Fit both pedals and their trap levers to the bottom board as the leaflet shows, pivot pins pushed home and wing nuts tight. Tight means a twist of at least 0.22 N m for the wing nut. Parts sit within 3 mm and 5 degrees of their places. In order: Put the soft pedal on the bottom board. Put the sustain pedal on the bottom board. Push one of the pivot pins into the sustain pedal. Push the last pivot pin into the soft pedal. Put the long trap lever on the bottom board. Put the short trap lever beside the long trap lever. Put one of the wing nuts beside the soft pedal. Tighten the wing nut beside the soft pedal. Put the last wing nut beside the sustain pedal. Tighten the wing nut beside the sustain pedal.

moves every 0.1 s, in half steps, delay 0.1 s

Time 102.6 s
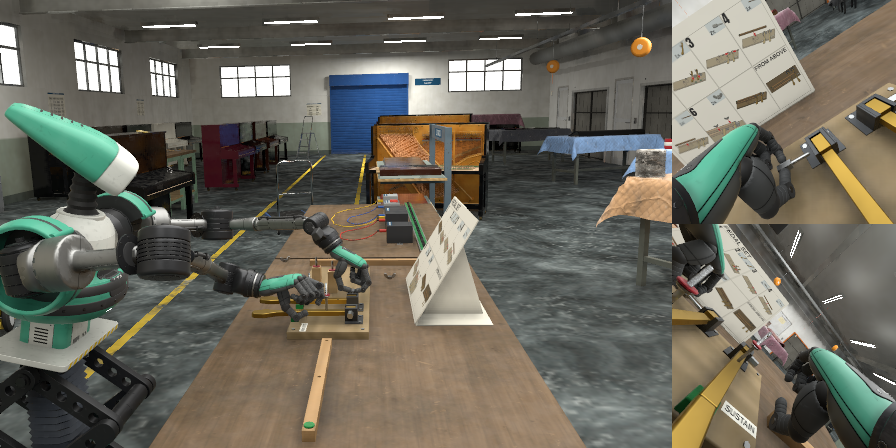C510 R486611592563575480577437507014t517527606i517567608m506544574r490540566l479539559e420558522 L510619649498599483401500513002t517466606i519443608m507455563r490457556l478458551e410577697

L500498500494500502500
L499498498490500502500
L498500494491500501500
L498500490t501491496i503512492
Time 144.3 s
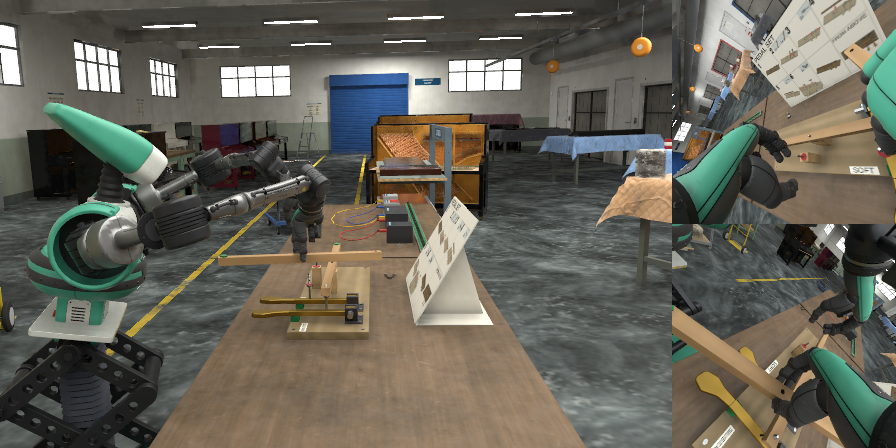C510 R476583621499600499478501598016t515531624i524562625m506562625r490543556l478542551e424547543 L472570663487596526411501455031t514477624i523430625m506430625r490460566l479461559e406535707

L500500500 B495555501
B496549500
B497542500
B498533500
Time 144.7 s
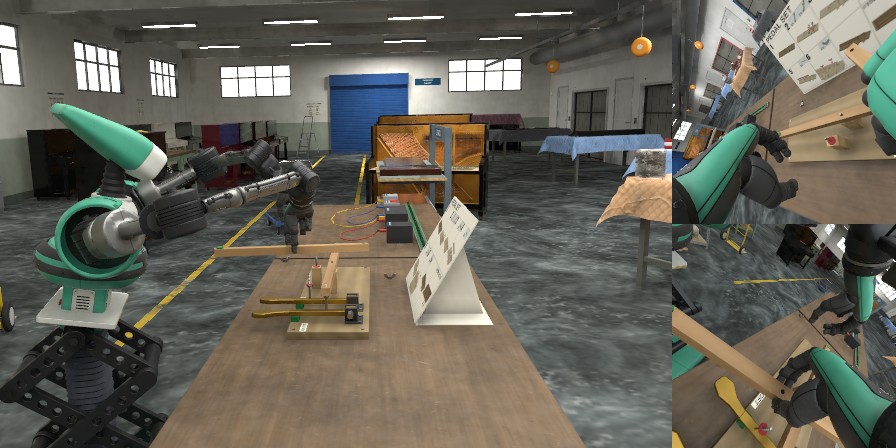C510 R469583644499600499478501598016t515531624i524562625m506562625r490543556l478542551e417547565 L465570686487596526411501455031t514477624i523430625m506430625r490460566l479461559e399535730

Rt503531487m499482491 B498525500
B499516500
hold
hold
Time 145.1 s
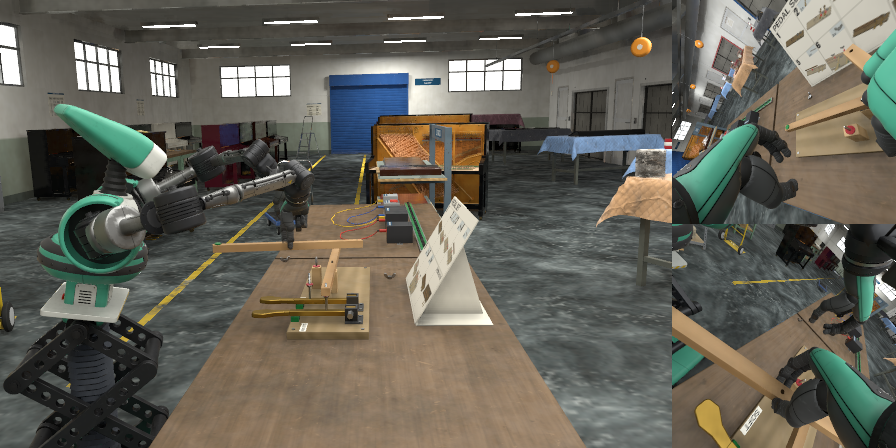C510 R466583655499600499478501598016t515531624i524562625m508562625r490543556l478542551e414547576 L463570697487596526411500455031t514477624i523430625m506430625r490460566l479461559e396535740

hold
hold
hold
hold
